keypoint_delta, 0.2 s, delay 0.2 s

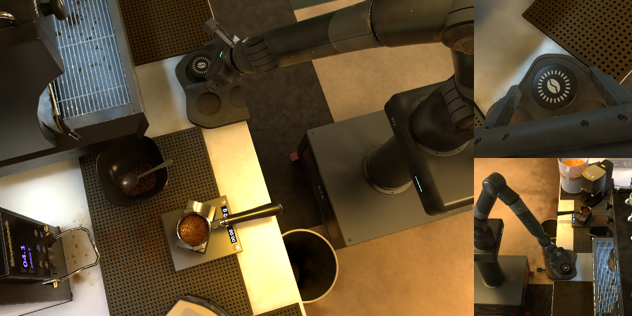R -66 993 518, -63 74 22, 33 0 94, 110. Camera 1031, 2 96 28, 100 -2 0

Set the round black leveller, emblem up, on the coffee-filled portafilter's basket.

R501500500512499537485500461
